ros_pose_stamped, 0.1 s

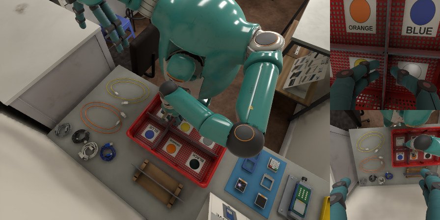R 339 -148 1313, 1 0 -100, 0 100 0, 126, tips 0 -75 146, 12 74 147, -12 74 147. L 275 51 870, 1 11 -99, 1 -99 -11, 19, tips 0 18 145, 12 -17 146, -12 -17 147. Base. Camera 558 209 1620, -37 -26 -89, -56 83 -1
right_pose: {position: {x: 0.3391, y: -0.1478, z: 1.3132}, orientation: {x: 0.000, y: 1.000, z: 0.000, w: 0.003}}
right_gripper: {position: 0.1261}
right_thumb: {thumb_x: 0.0000, thumb_y: -0.0749, thumb_z: 0.1456}
right_index: {index_x: 0.0115, index_y: 0.0736, index_z: 0.1467}
right_middle: {middle_x: -0.0115, middle_y: 0.0736, middle_z: 0.1467}
left_pose: {position: {x: 0.2755, y: 0.0510, z: 0.8695}, orientation: {x: -0.998, y: -0.003, z: -0.005, w: 0.056}}
left_gripper: {position: 0.0186}
left_thumb: {thumb_x: 0.0000, thumb_y: 0.0184, thumb_z: 0.1451}
left_index: {index_x: 0.0115, index_y: -0.0172, index_z: 0.1464}
left_middle: {middle_x: -0.0115, middle_y: -0.0173, middle_z: 0.1469}
base: {forward: 0.0000, left: 0.0000, turn_left: 0.000}

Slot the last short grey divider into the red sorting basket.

left_pose: {position: {x: 0.2815, y: 0.0518, z: 0.9001}, orientation: {x: -0.998, y: -0.016, z: -0.005, w: 0.055}}
left_gripper: {position: 0.0191}
left_thumb: {thumb_x: 0.0000, thumb_y: 0.0190, thumb_z: 0.1451}
left_index: {index_x: 0.0115, index_y: -0.0179, index_z: 0.1464}
left_middle: {middle_x: -0.0115, middle_y: -0.0179, middle_z: 0.1468}
base: {forward: -0.0001, left: 0.0001, turn_left: 0.000}
